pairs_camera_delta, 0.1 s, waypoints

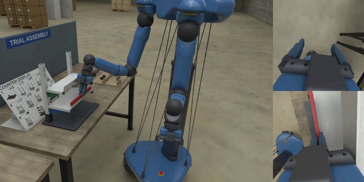R -355 18 1413, -25 96 13, -95 -27 17, 9. L 139 290 989, -13 99 9, -98 -14 13, 94. Base. Camera 1537, 4 -90 -42

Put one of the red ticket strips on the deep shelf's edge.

R: position x=+0 y=+0 z=+3 rotation rx=+0.5 ry=+0.0 rz=+0.1 grip=-9 | L: position x=+0 y=+0 z=+0 | base forward=+0 left=+0 turn_left=+0.0
